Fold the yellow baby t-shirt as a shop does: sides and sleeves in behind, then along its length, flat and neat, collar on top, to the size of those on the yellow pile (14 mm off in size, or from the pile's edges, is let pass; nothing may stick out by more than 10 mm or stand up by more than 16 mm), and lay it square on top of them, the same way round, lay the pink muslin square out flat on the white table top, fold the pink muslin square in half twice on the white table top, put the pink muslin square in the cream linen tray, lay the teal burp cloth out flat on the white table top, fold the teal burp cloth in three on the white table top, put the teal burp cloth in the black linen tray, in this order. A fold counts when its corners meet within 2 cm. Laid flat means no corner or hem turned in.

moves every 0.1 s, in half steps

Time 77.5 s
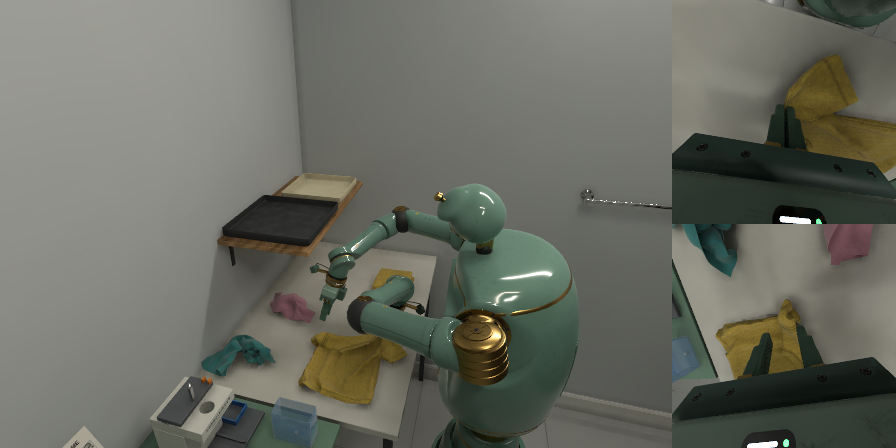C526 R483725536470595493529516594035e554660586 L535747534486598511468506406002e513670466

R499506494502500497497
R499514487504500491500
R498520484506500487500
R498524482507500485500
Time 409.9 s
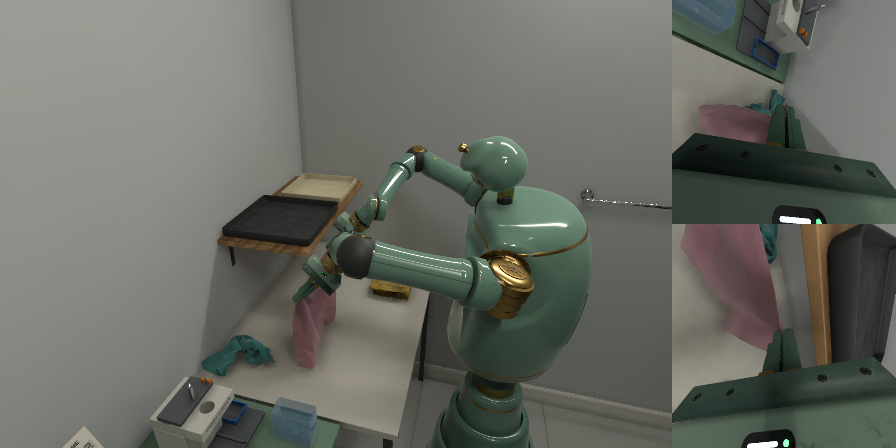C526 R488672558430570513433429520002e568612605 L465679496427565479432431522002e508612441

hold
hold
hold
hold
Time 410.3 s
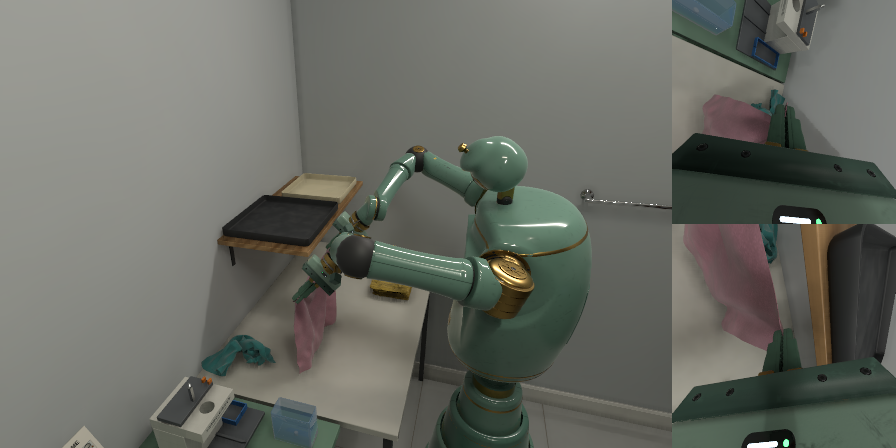C526 R488672558430570513433429520002e568612605 L465679496427565479432431522002e508612441

hold
hold
hold
hold
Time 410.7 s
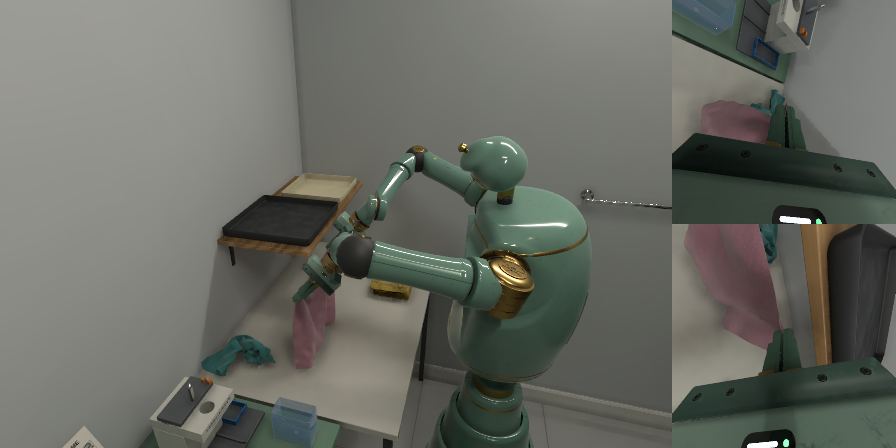C526 R488672558430570513433429520002e568612605 L465679496427565479432431522002e508612441

hold
hold
hold
R496500502501500506500 L494498501502500504500
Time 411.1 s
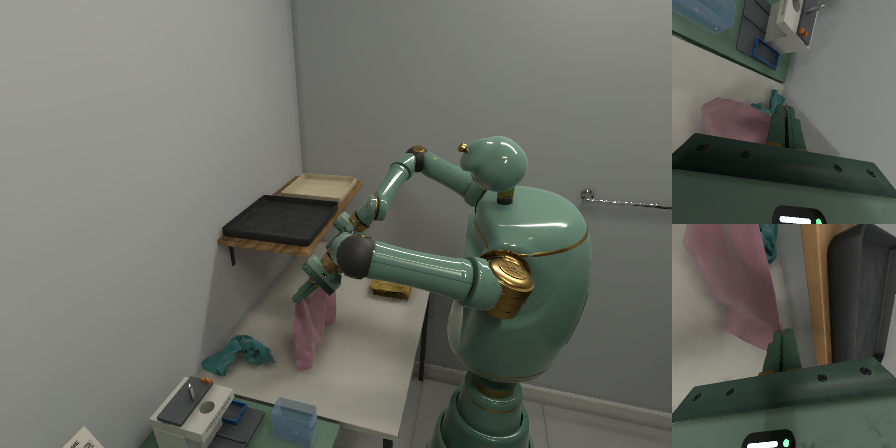C526 R488672558430570513433429520002e568612605 L465679496427565479432430522002e508612441

R491500503503502509500 L488498504503502509500
R485502505504502512500 L484498506506504513500
R481502504505502515500 L481498507507504514500
R482502505506502516500 L480498506507504514500
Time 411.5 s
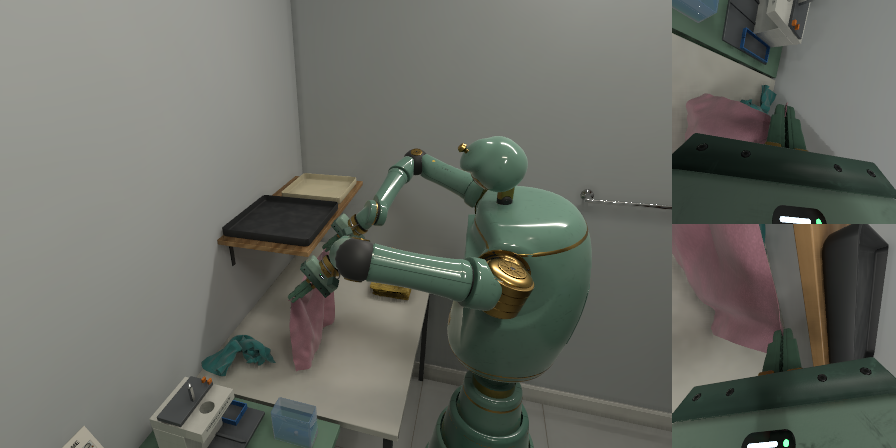C526 R485673559425564515439423519002e567614605 L462679498422560483438424520002e507614441

R485504505506502516500 L480498506506502513500
R488504504506502513500 L485498505506502513500
R493506503503502509500 L492498505505502510500
R501508498 L502502501
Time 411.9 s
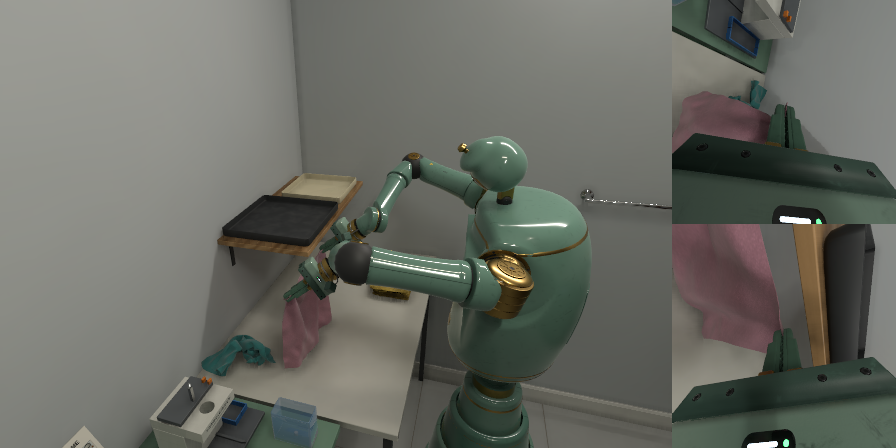C526 R483674560419556519447417517002e565617604 L458679499416553486445418518002e507616441

R509512497 L509508497500502500500
R518516495501500498500 L518516495499504497500
R523518494499500497500 L524520492
R527518491499500497500 L527522491502502497500
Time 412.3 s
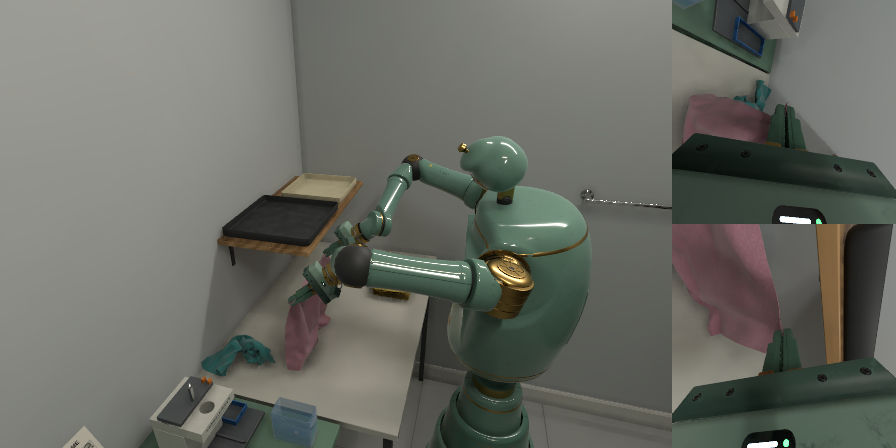C526 R486678558420557519446418517002e565619605 L462682498417554488445419519002e507617440

R527520491499502497500 L527522491500500496500
R527522491500502496500 L528524490499500494500
R528522490499500494500 L530524491499502494500
R531524489499500494500 L530526491499502494500
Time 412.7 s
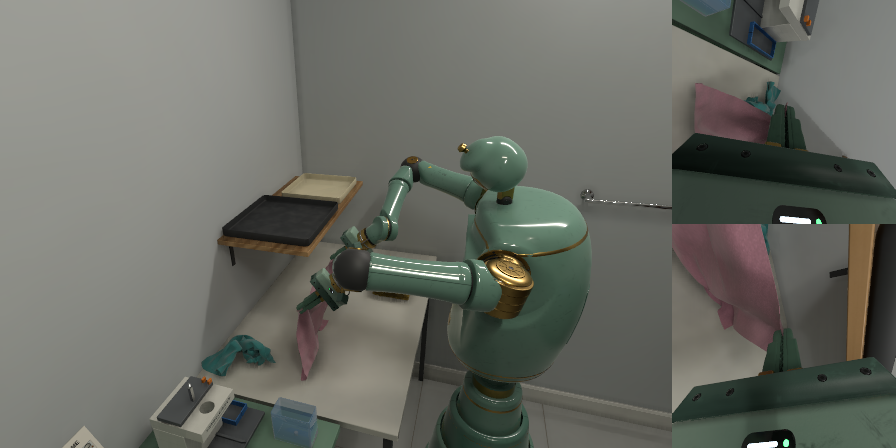C526 R492683556422560519443420518002e565621605 L468688496419557489442421520002e506619438

R534524491499500494500 L534526491499502494500
R534526491497502493500 L534528491500502493500
R533528490497502493500 L535528490500502493500
R532530487500500493500 L535530490500502493500
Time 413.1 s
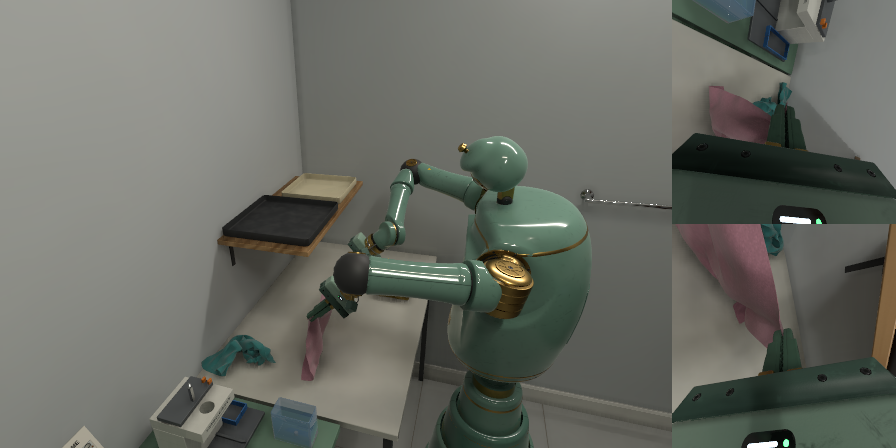C526 R499689554425564519439423520002e565623605 L476694494422561490438424521002e506621438

R532530487500500493500 L534530488500500493500
R534530488497500493500 L534532488500500493500
R535532490497500493500 L534534488500502493500
R534532491499500494500 L534534488500502493500
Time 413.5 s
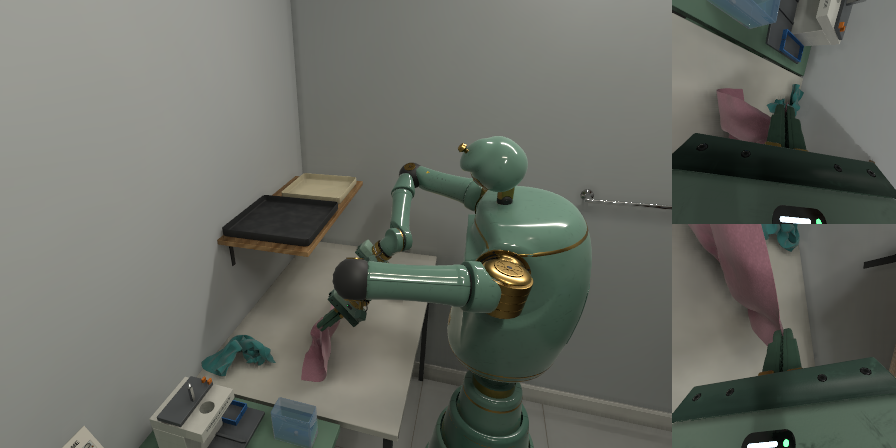C526 R505695552428567518436426521002e564626605 L482700492424565491435427521002e506624438

R534532488500502493500 L534534488498502492500e500512507
R534534488498502492500 L535534490498502492500
R534536488498500492500 L535534490498502492500
R538538489497500493500 L539540487500502493500e498544489
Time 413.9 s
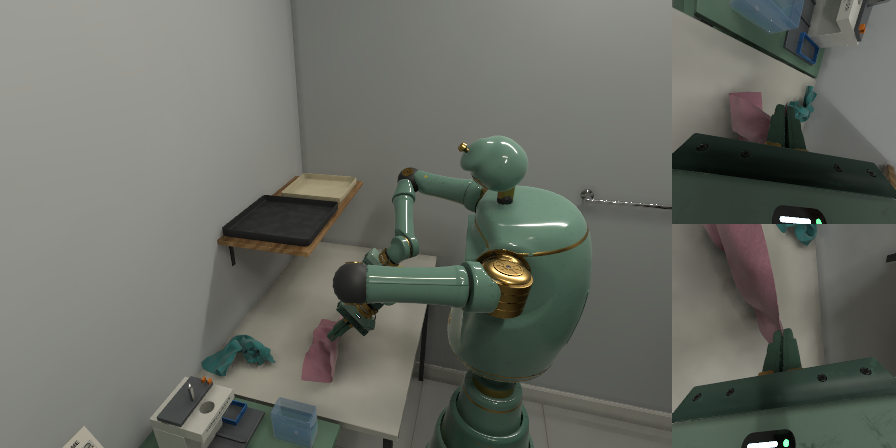C526 R513703550432571517432430522002e563630603 L490709489429569491431432523002e505628438

R540540486497500493500 L542542487500502493500e498554484
R543544485498500492500 L543544485498502492500
R543544485499500490500 L543544485498502492500
R544542488498502492500 L545546486499502490500e504546493
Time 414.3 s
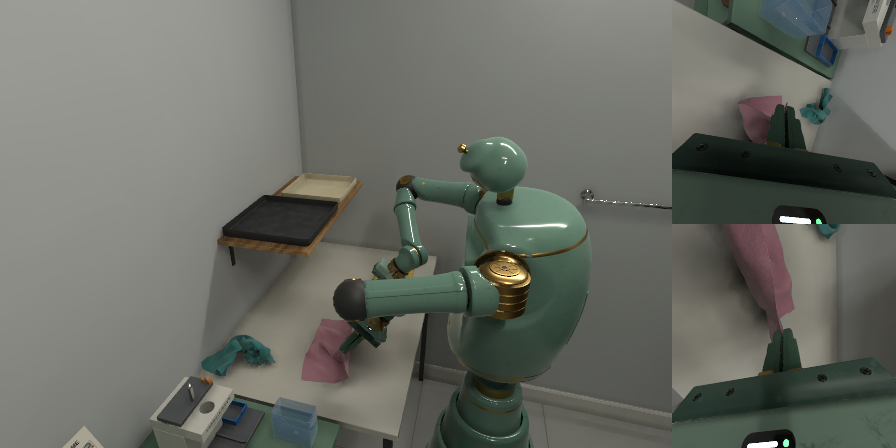C526 R522712547437576516428435523002e561637602 L499718486432573491427436525002e505637437

R538538489498502492500 L541544488501500491500e506554483
R533532490499500494500 L533534490500500493500
R524524492499500494500 L524524492
R514514497 L515514495499502497500
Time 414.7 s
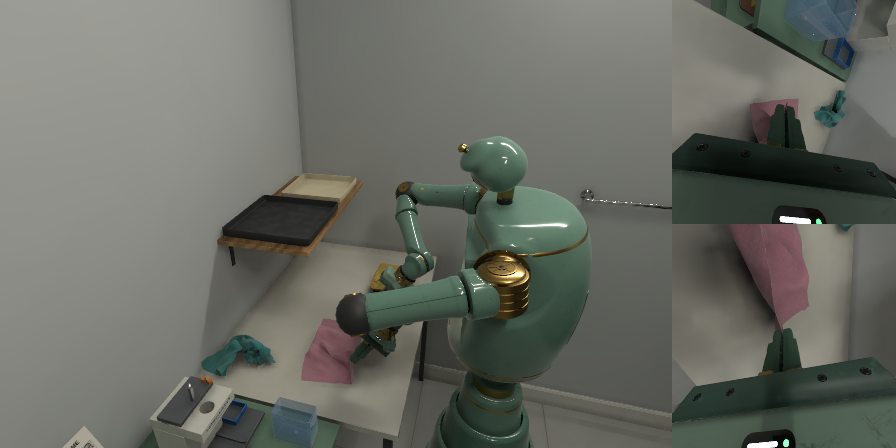C526 R528719545440578516425438524002e561642600 L506725484436576491425439525002e506646435

R506504499 L506504499
hold
hold
hold
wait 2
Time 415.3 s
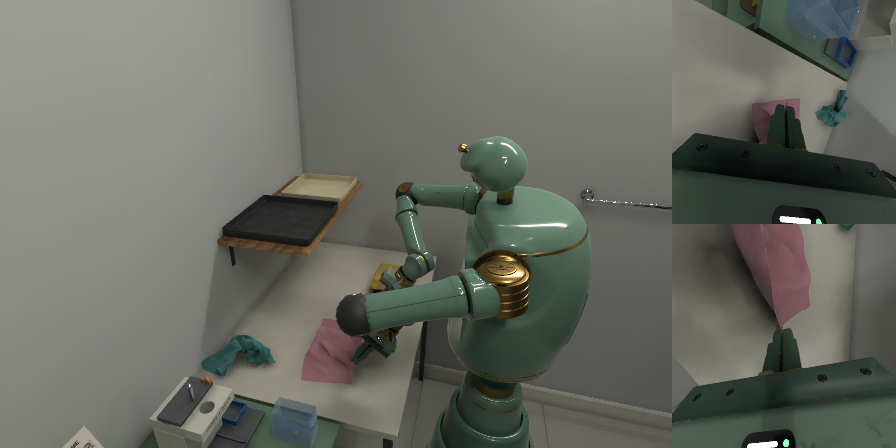C526 R529719545440578516425438524002e561643600 L506725484436576492424440526002e506646435

R506500499 L506502499
R514502497 L511504498
R520502494499500497500 L515504495501500498500
R522502492 L519506493500500496500
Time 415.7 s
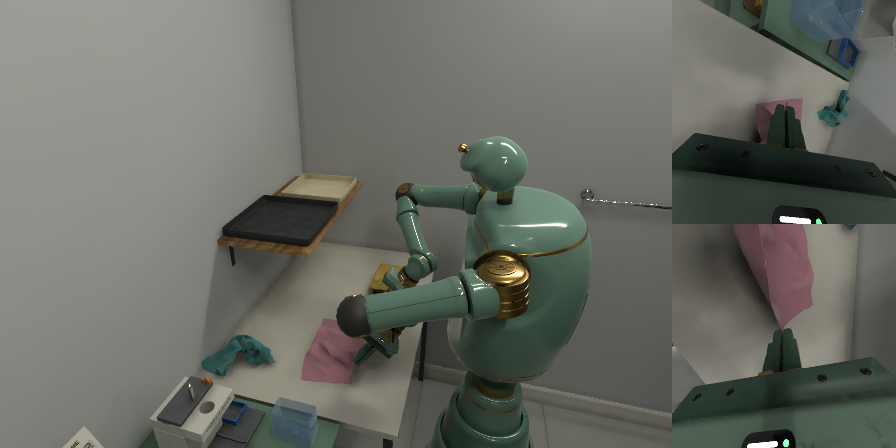C526 R531719544441579516425439524002e561644600 L508726483437577492424440525002e507647435

R522502492499500497500 L520508491
R523504494499500497500 L519508493499500497500
R526502493499500497500 L519508496499502497500e504516493
R526502493498500496500 L522508495e506524487
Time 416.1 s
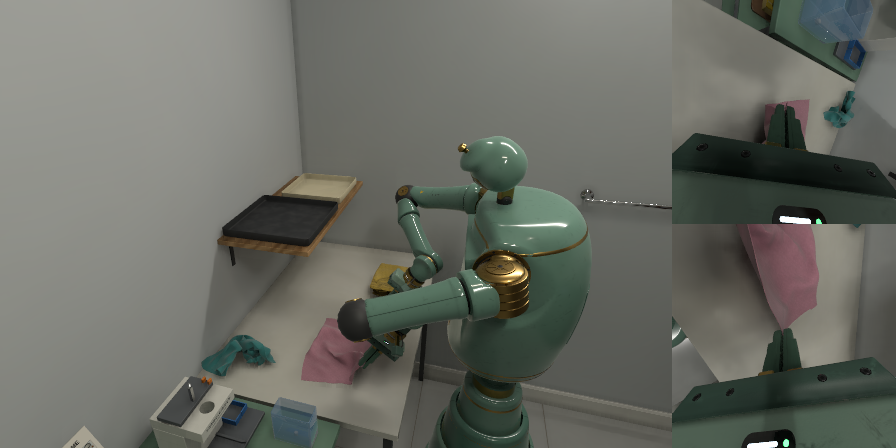C526 R536720543442580515424440524002e561645599 L512728482439579492423442526002e507649435

R523502494 L519508493501500498500
R520502494499500497500 L516508494502500497500e506520487
R516502494 L512504496
R512502496499500497500 L511502498499500497500
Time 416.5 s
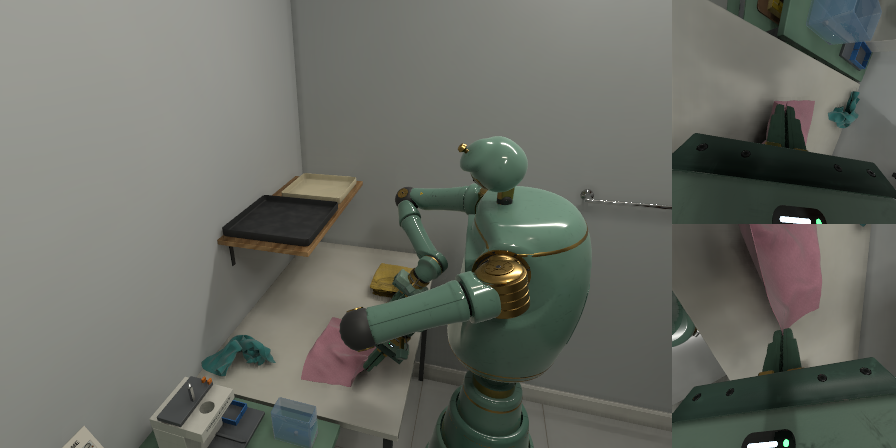C526 R540720541443581515423441525002e560647599 L515729481440580493422443526002e508653432

R508500498
L503502499
hold
hold
hold
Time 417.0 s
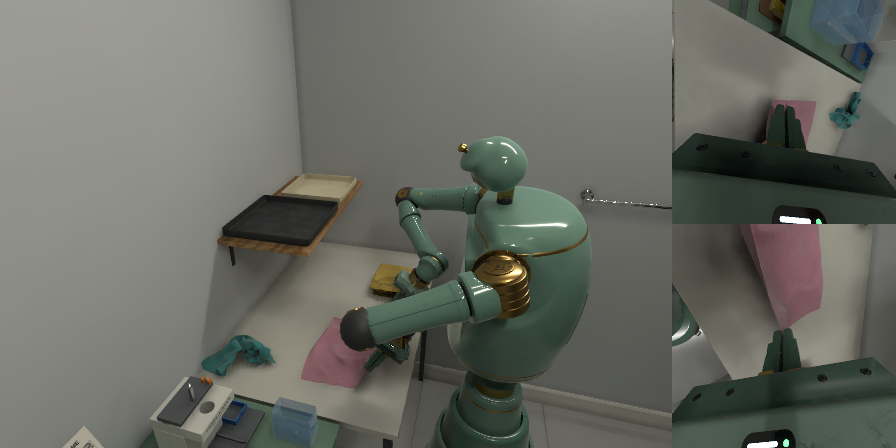C526 R541720541444581515422442525002e560647599 L516730481440580493421444526002e508654432

hold
R494490501 L495488504
R486480503502500501500 L488476504499500502500
R480474506501500503500 L484468506498500503500
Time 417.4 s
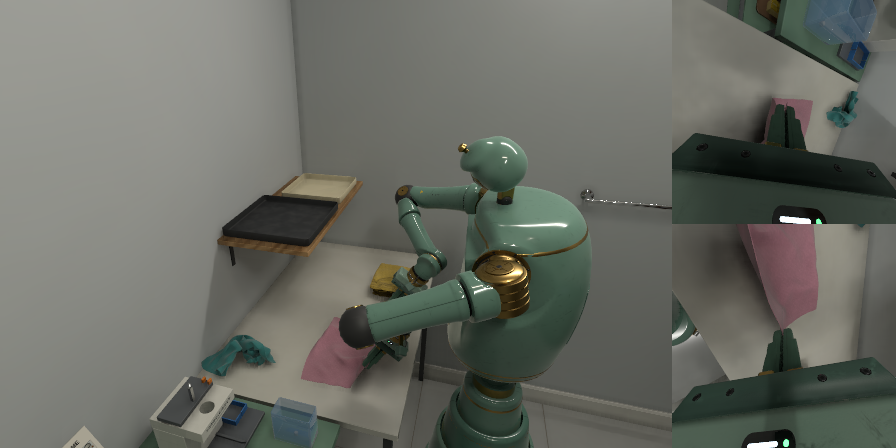C526 R539718542443581515423441524002e560645599 L514727481440579492422443526002e508652432

R477470506 L481462507500498504500
R476466508501500503500 L477458509500498504500
R473462509 L476456508498498503500
R473462509501500503500 L477454506498498503500
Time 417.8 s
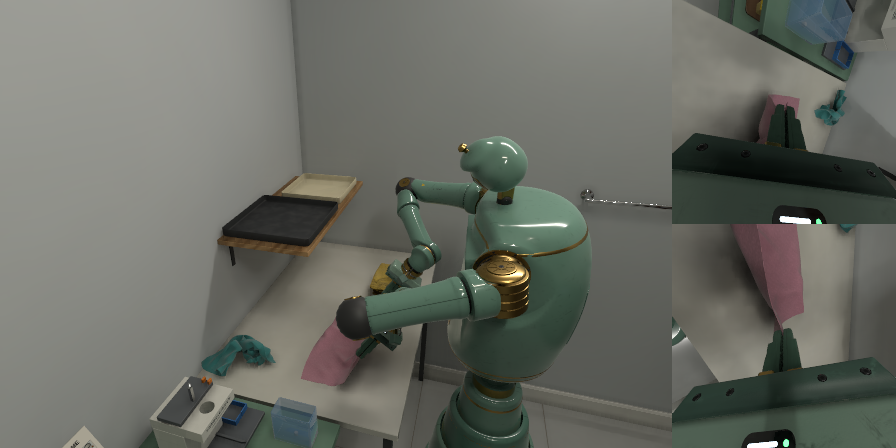C526 R533710543442580515424440524002e561638601 L509718483438578491423441525002e506646432

R474460507500500504500 L477452506498498503500
R477460506500500504500 L478454508498498506500
R478458505 L481454507
R481458504501500503500 L484454506498498503500
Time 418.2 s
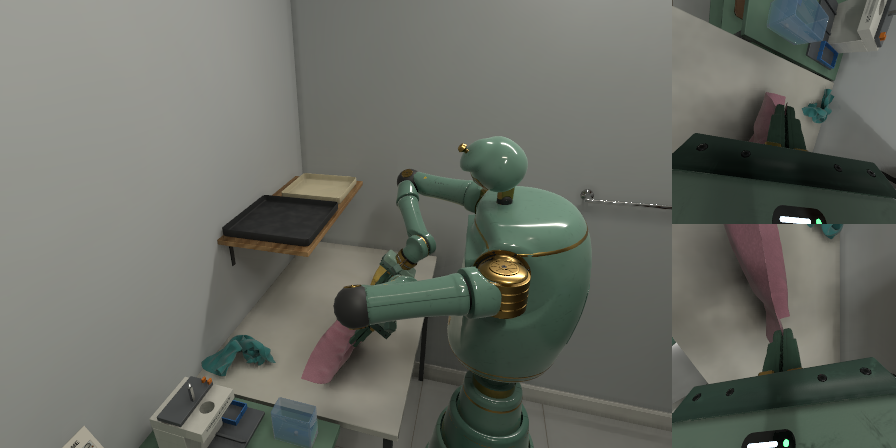C526 R528702545440578515425438524002e562631603 L505708485435576490425439525002e505638432

R485456505501500503500 L485454505498498503500
R487452506501500503500 L485452505497498505500
R487450506501500503500 L485448505497498505500
R485448505501500503500 L486444503498496503500
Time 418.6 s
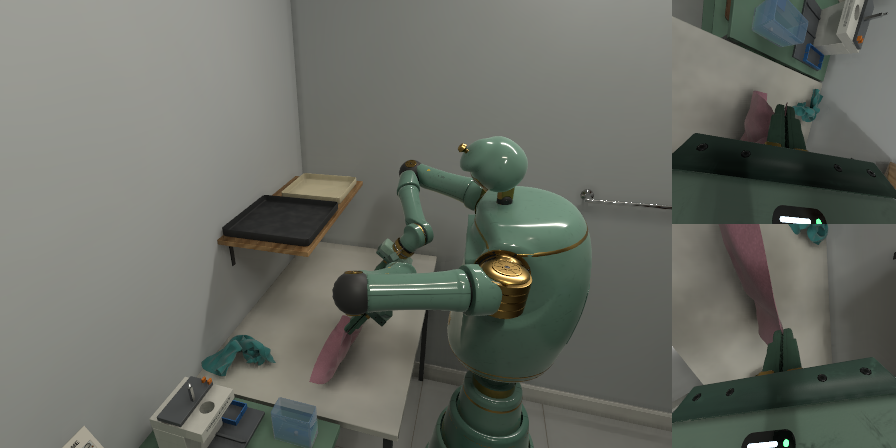C526 R525693546438577515427436524002e564624604 L502699485434574487426438525002e505630433

R487446506501500503500 L486444503498496503500
R488444504500500504500 L486444503498498503500
R489444502 L488444504498498506500
R491446503502500504500 L489448502e506468499
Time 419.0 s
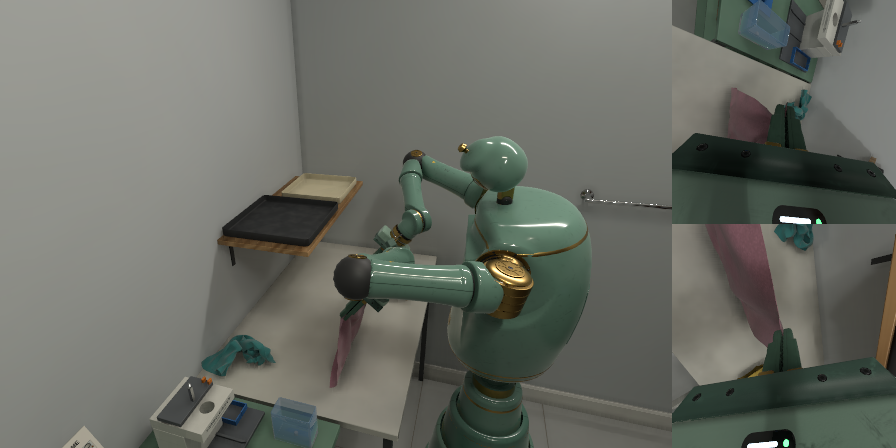C526 R522680547436575515428434524002e567616606 L499686486431571485428435525002e506620433

R491450503 L489452502498496503500
R492456502501498503500 L490456501498496503500
R492460502 L492458502498498503500
R493468503501500503500 L494468501
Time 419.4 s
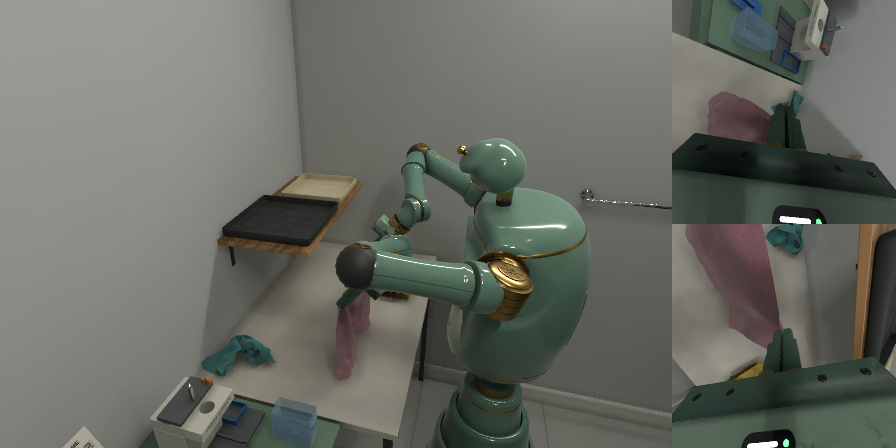C526 R521671547435574515429433523002e570610607 L497677487430570483428434524002e507614433

R494474501 L494476501499498502500
R497486501 L497486501
hold
hold
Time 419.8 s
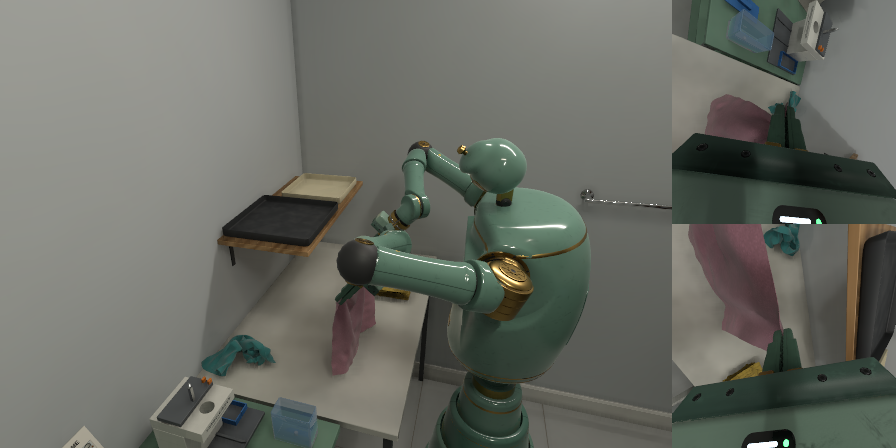C526 R520669548434574515430432523002e571608607 L496674487430569482429434524002e508611433

hold
hold
hold
L500500500
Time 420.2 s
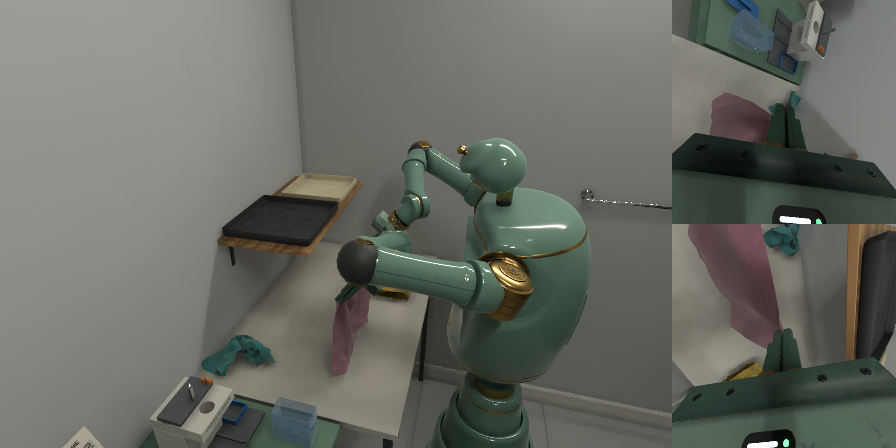C526 R520669548434574515430432523002e571608607 L496674487430569482429434524002e508611433

hold
hold
hold
hold
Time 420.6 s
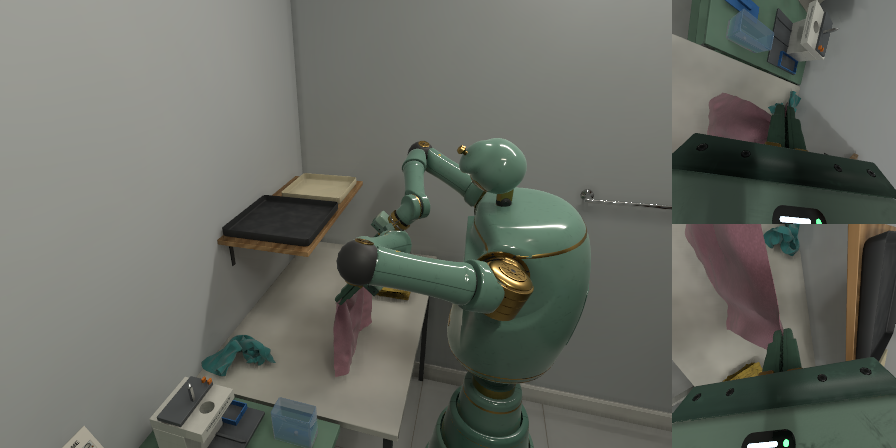C526 R520669548434574515430432523002e571608607 L496675487430569482429434524002e508611433

hold
hold
hold
hold
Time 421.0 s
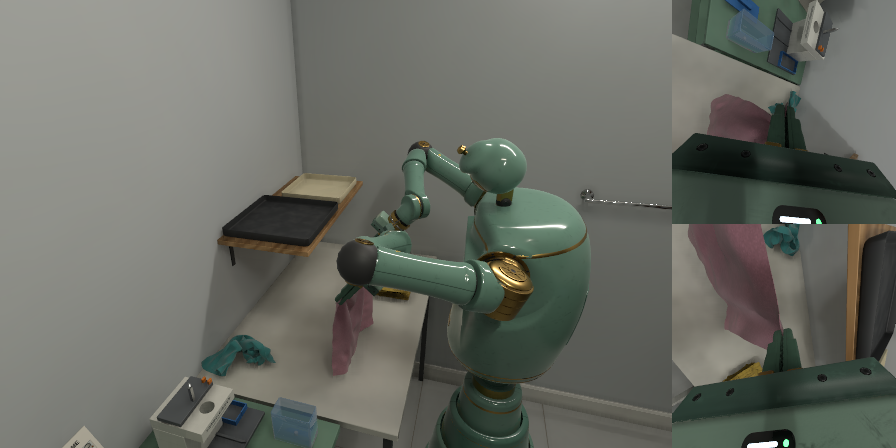C526 R520669548434574515430432523002e571608607 L496675487430569482429434524002e508611433

hold
hold
hold
hold
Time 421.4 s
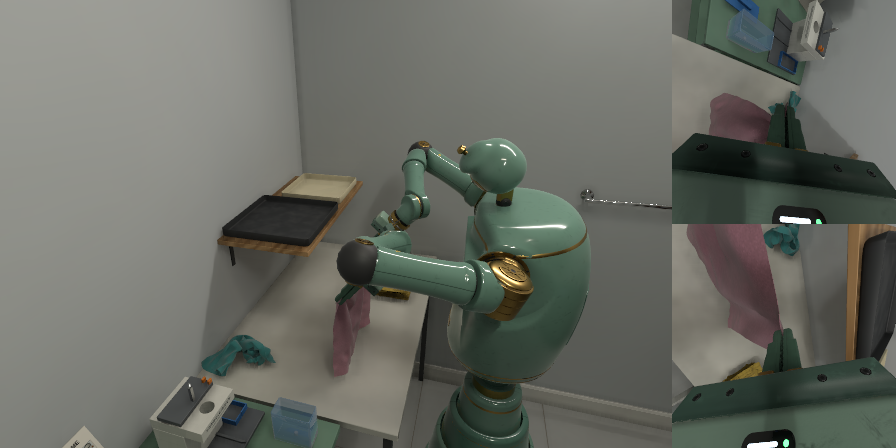C526 R520669548434574515430432523002e571608607 L496675487430569482429434524002e508611433

hold
hold
hold
hold
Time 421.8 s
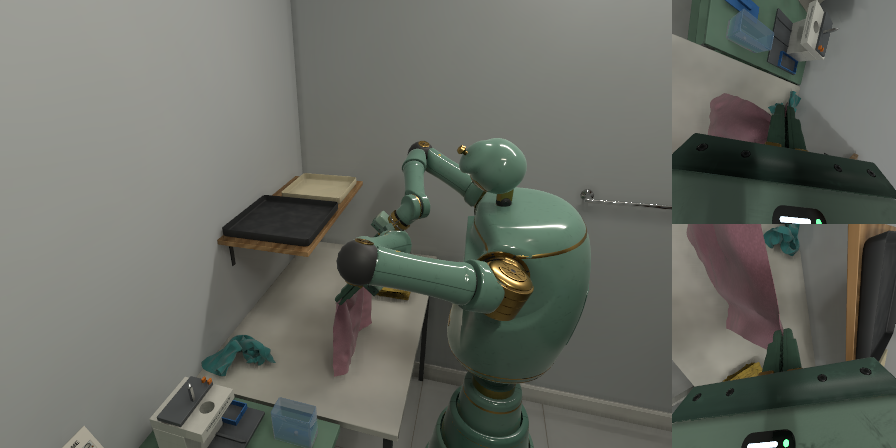C526 R520669548434574515430432523002e571608607 L496675487430569482429434524002e508611433

hold
hold
hold
R458510513500500504500 L460508514503500507500
R408518529502498508500 L413516532505502510500
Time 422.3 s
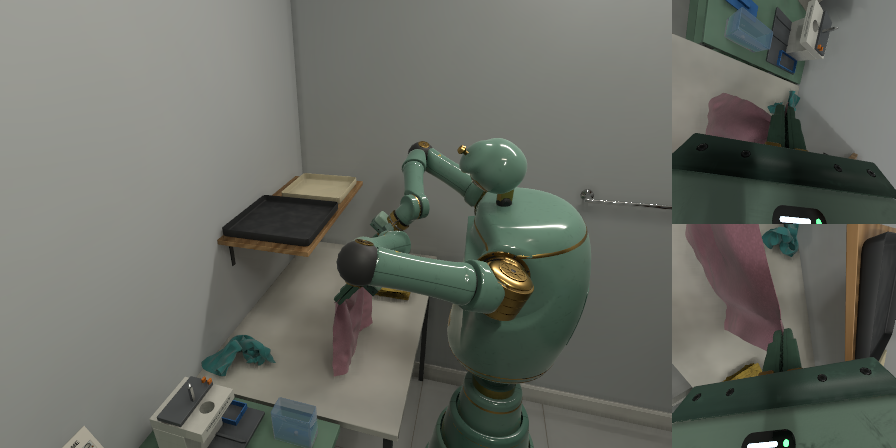C526 R517669548433573516431431523002e571610607 L493675488429568482430433523002e508613433

R354518546502498511500 L354512549505502510500
R338506552502498511500 L335498553504502512500
R432482525502498508500 L426476519
R540476490 L535474487
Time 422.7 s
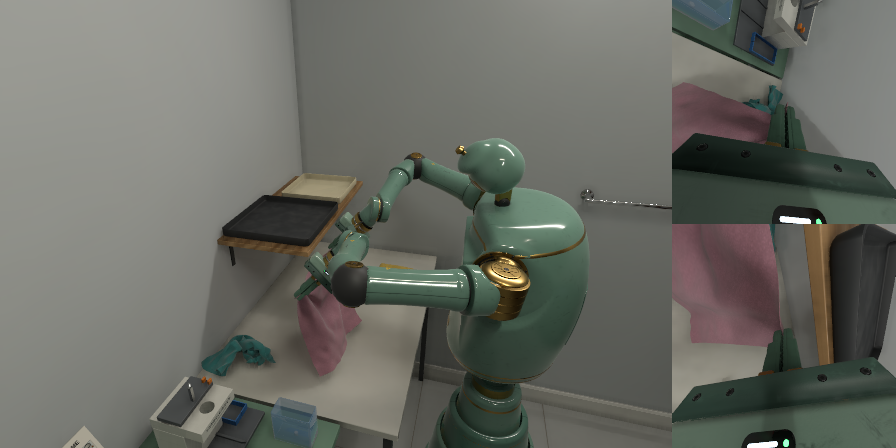C526 R491671557429569516434428521002e568618607 L467676496425564484434429522002e505624433

R545550486 L543550485
R493650500 L492650502
R481706504 L481706504
R514698497500500500500 L515700495
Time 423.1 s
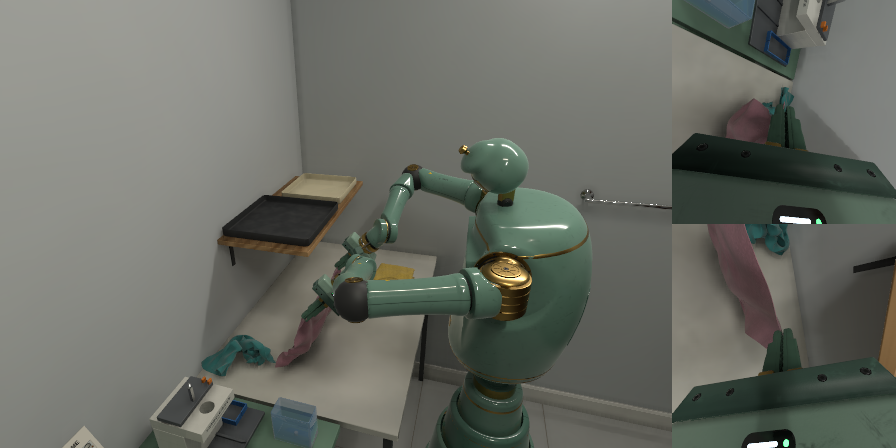C526 R494695556429568517435427521002e565632606 L470700495425564484434428522002e505639435

R544640488 L546642487
R546580484 L548582485
R525540490 L527540491
hold
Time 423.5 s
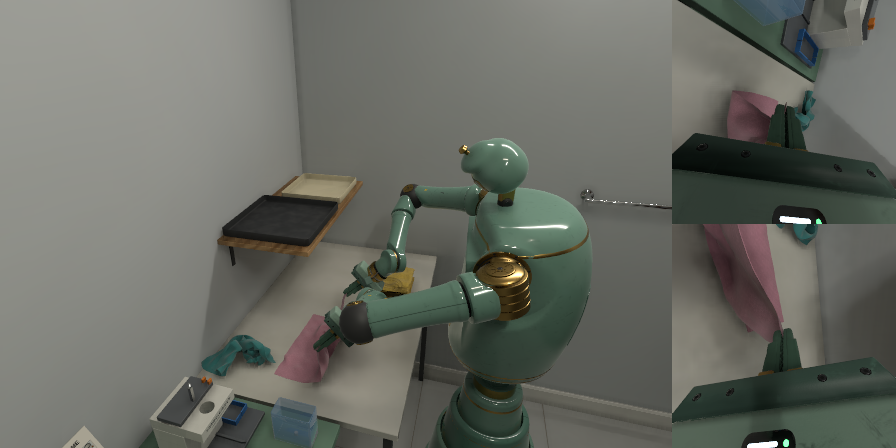C526 R502716553428567517436426521002e565647604 L478721492424563485435427522002e507653437

hold
hold
hold
hold
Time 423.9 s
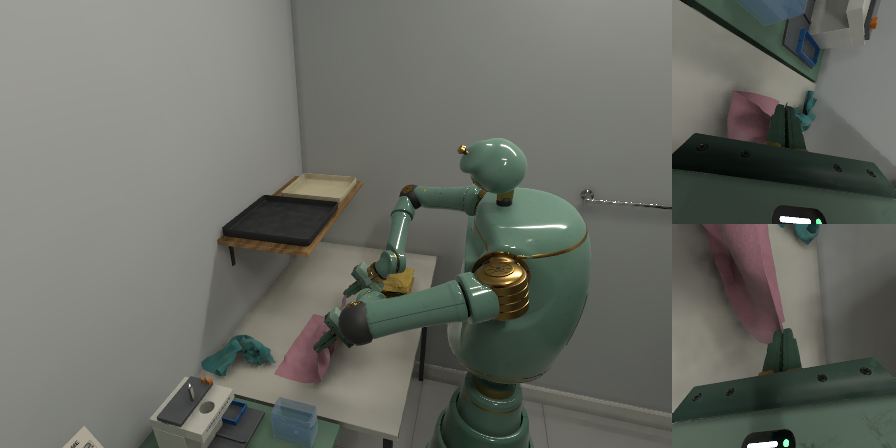C526 R502716553428568517436426521002e565647604 L478721493424563485435428522002e507653437

hold
hold
hold
hold
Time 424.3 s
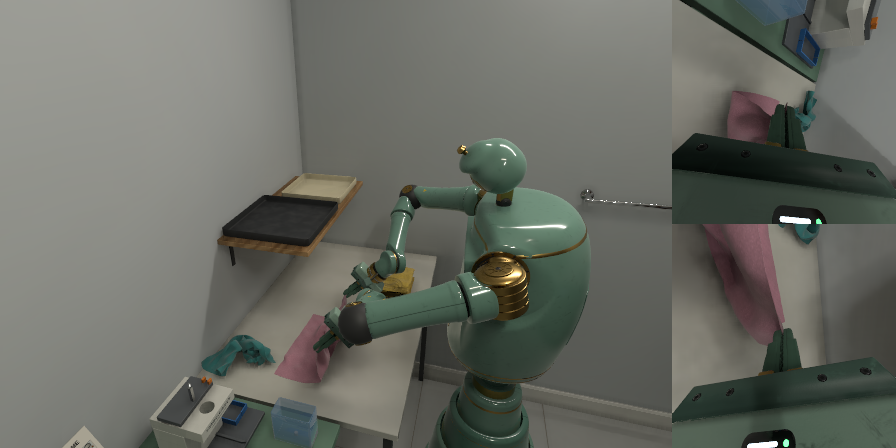C526 R502716553428568517436426521002e565647604 L478721493424564485435428522002e507653437

hold
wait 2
R503500499 L503500499
R511504498 L511504498
R522508495499500497500 L522508495499500497500
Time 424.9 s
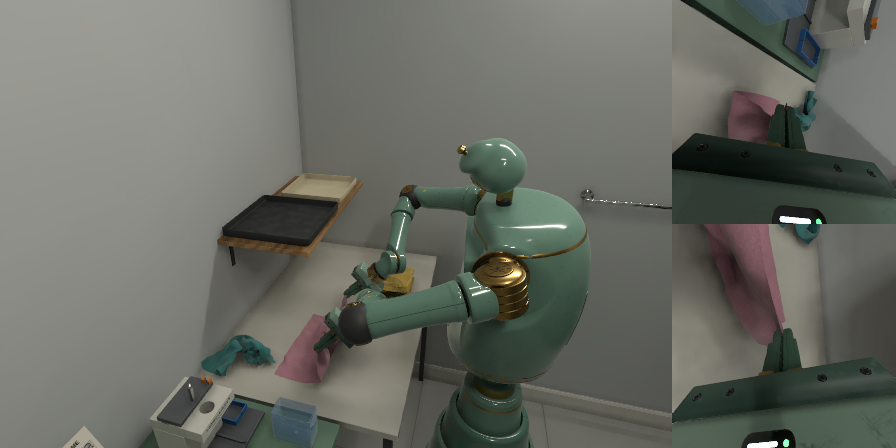C526 R502716553428568517436426521002e565647604 L478722493424564485435428522002e508653437

R530510493 L532510492500500496500e501502498
R534512491499500494500 L535512490500500496500
R538514489499502494500 L538514489500502496500
R541514488499502494500 L542518487500502493500
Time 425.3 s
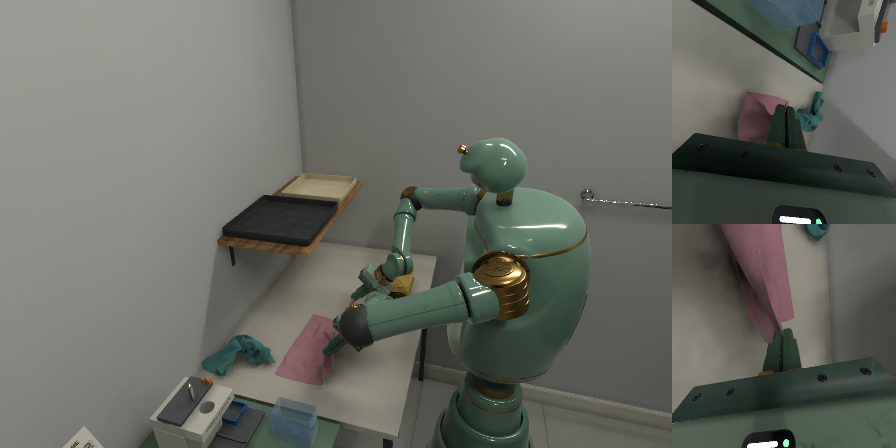C526 R509719551431570516433429522002e566649605 L486725491426566486432430522002e508654436

R542516487499502494500 L542518487
R542516487499500494500 L544518488500500496500
R540516490500500496500 L543518489500502493500
R537516491500502496500 L540518490500502493500
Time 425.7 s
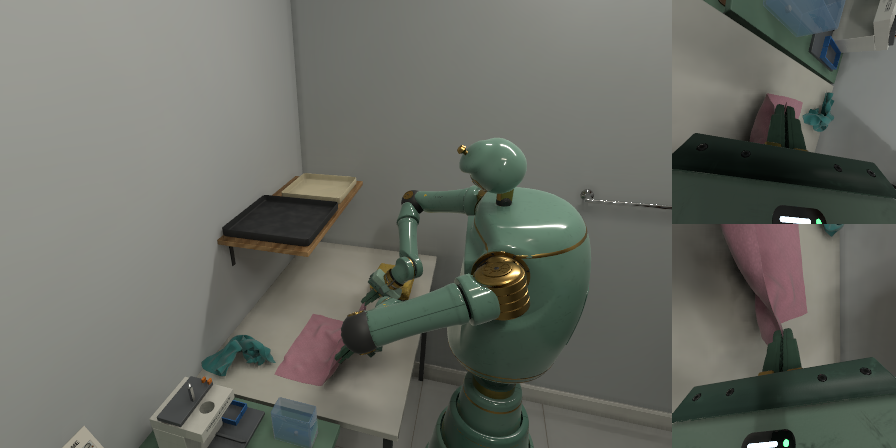C526 R518722549433573516431431522002e567653605 L495728488429570486430433523002e509658434

R535518490499502494500 L538518489500502496500e503510499
R535518487499500494500 L535518490500502496500
R535518490499500494500 L535518490502502494500
R534518488499500494500 L534520488502502494500
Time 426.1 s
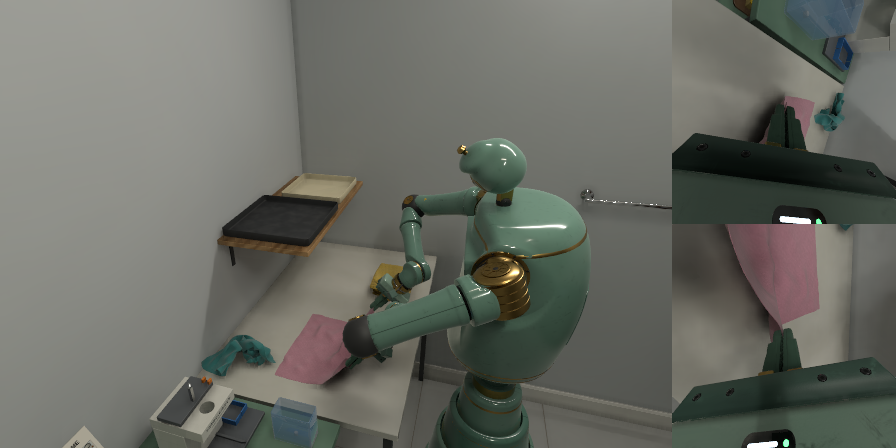C526 R525726547436575516428434523002e568657604 L503732486432572488427436524002e510660434

R534520488499500494500 L534522488500502496500
R534522488499500494500 L534522488499502494500
R534522488499502494500 L534522491500502493500
R534522488499502494500 L533522490502502494500
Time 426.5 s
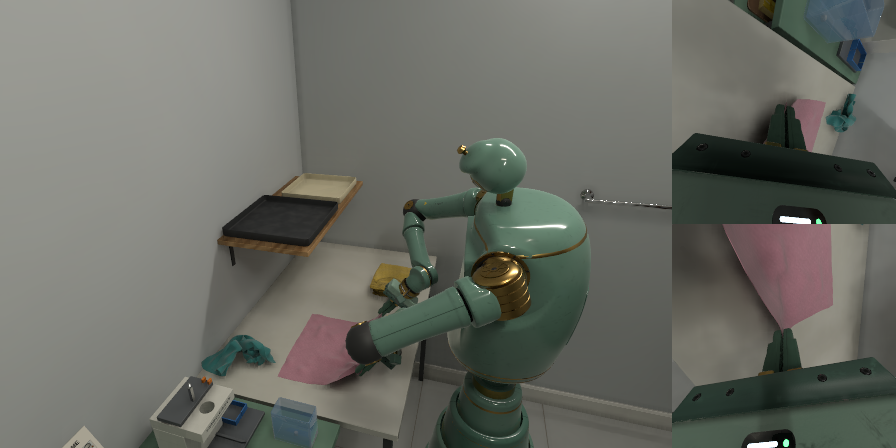C526 R533731544439578516426437524002e569661602 L510737483435575489425439525002e511664433

R533522490 L533524490502502494500
R531522489500500496500 L533524490500502496500
R530522491499500494500 L529522492500502496500
R527522491499500494500 L529522492502502494500e506510502
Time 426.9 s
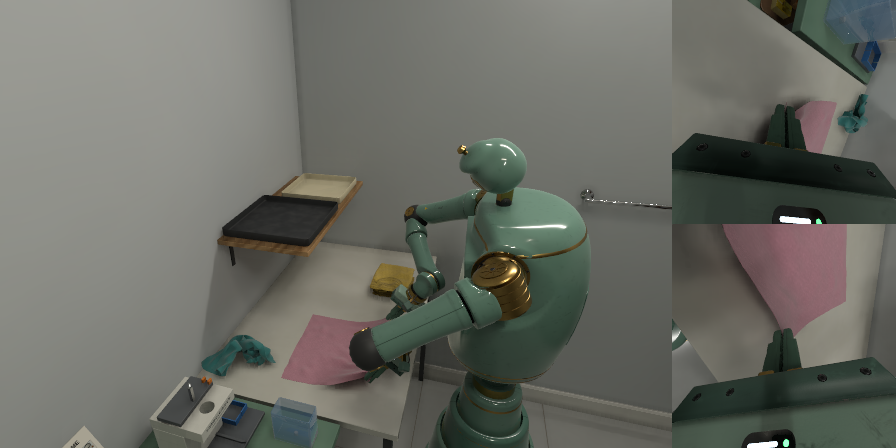C526 R539736542442580516424440525002e570666601 L516742481437577491423441526002e513668432

R527522491 L529522492502502494500
R527522491500500496500 L530522491502502494500
R530524491499502494500 L530524491502502494500
R527524491499502494500 L527524491503502495500
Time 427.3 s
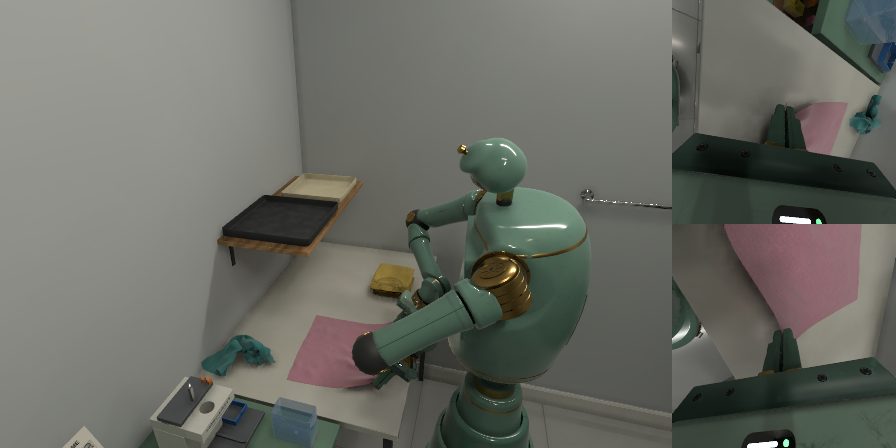C526 R545741540445582516422442525002e571670599 L523747480441580493421444526002e515671432

R527522491 L527524491503502495500e515524488
R524520492500500496500 L523522494500502496500e517528480
R520516494 L520518494500502496500
R515512495499500497500 L515512495
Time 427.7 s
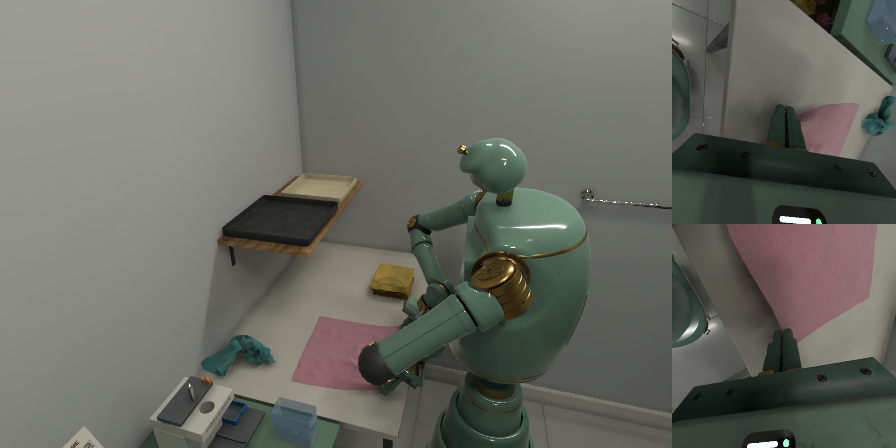C526 R549745539447583516421444526002e572674597 L527752478443582494420446526002e518676429

L508506498501502498500
R503502499 L503502499
hold
R500500500
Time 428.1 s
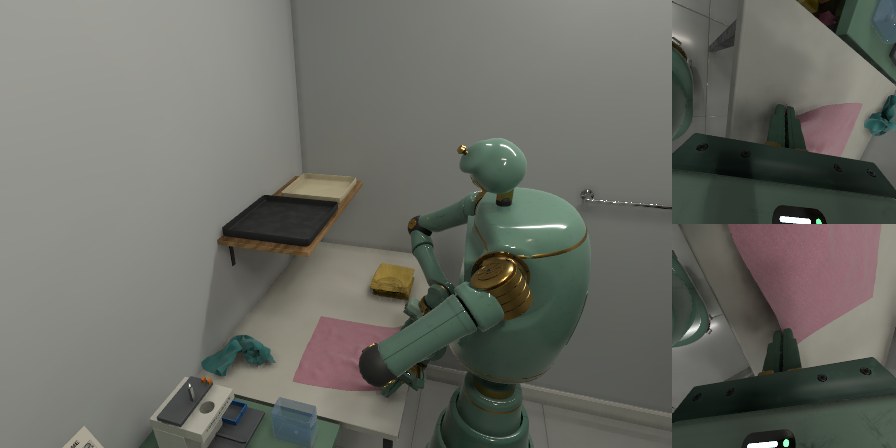C526 R551746538447584516421445526002e573675597 L528753478444583495420447527002e518676429

hold
R506504499 L501500498
R508508498 L499500497
R511512498 L500498496
R514516497
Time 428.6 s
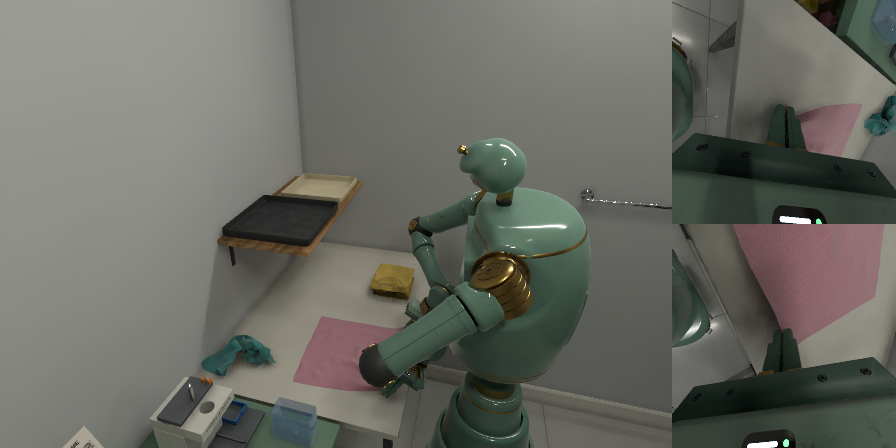C526 R552747538447583516421445526002e573676596 L528753478444583495420447527002e518676428

R515518495 L499498497
R515516495 L499498497
R512514496
R511510498 L501498498
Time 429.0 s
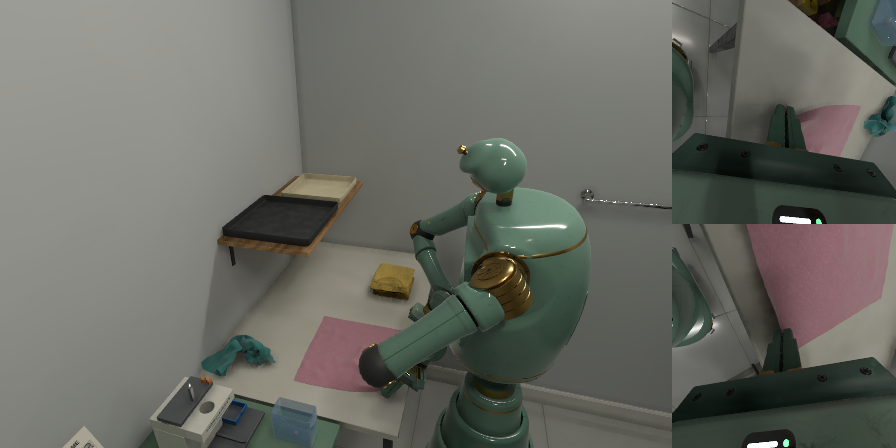C526 R555752537447583516421445526002e575679595 L528753477444583495420447527002e518676428

hold
R503500499
hold
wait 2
R498498499500500500514 L500498500500500500515
